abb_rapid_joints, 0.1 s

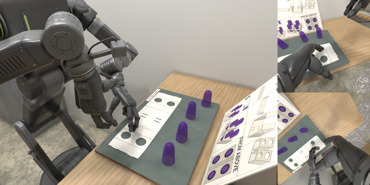R joints 75 39 -61 88 -93 95 -58, 508 -139 1079, -11 78 -61, 22 -58 -78, 96, tips 15 -12 123, 24 105 124, 6 106 125, -10 40 66, -21 39 60. L joints 42 24 -66 108 20 -64 84, 443 -49 910, 0 -50 -87, -100 0 0, 96, tips 15 12 123, 24 -105 124, 6 -106 125, -10 -40 66, -21 -39 60. Torso joints 369. Base. Camera 789 -456 1359, -46 73 -52, 85 52 -3
T_ROB_R: MoveAbsJ [74.6,39.5,-60.6,88.4,-93.5,95.3,-58.1], vmax, fine, tool0;
T_ROB_R: g_MoveTo 96.0;
T_ROB_R: Set_thumb [15.1,-12.3,123.0];
T_ROB_R: Set_index [24.0,105.4,124.4];
T_ROB_R: Set_middle [5.9,106.2,125.3];
T_ROB_R: Set_ring [-10.2,40.2,66.0];
T_ROB_R: Set_little [-21.2,39.3,59.9];
T_ROB_L: MoveAbsJ [41.8,23.6,-66.3,107.6,19.7,-64.5,84.0], vmax, fine, tool0;
T_ROB_L: g_MoveTo 96.0;
T_ROB_L: Set_thumb [15.1,12.3,123.0];
T_ROB_L: Set_index [24.0,-105.4,124.3];
T_ROB_L: Set_middle [5.9,-106.2,125.3];
T_ROB_L: Set_ring [-10.0,-40.1,66.0];
T_ROB_L: Set_little [-21.1,-39.3,59.9];
Set_torso [368.5];
Set_base [0.0,0.0,0.0];

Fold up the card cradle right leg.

T_ROB_R: MoveAbsJ [66.8,40.5,-60.1,88.9,-92.6,88.3,-49.6], vmax, fine, tool0;
T_ROB_R: Set_thumb [14.9,-11.9,123.1];
T_ROB_R: Set_index [24.1,105.4,124.3];
T_ROB_R: Set_ring [-10.3,40.2,65.8];
T_ROB_R: Set_little [-21.6,39.4,59.9];
T_ROB_L: Set_thumb [15.0,12.0,123.1];
T_ROB_L: Set_index [23.6,-105.5,124.3];
T_ROB_L: Set_middle [5.5,-106.2,125.3];
T_ROB_L: Set_ring [-10.1,-40.0,65.9];
T_ROB_L: Set_little [-21.6,-39.4,59.9];
Set_base [0.1,-0.1,0.0];
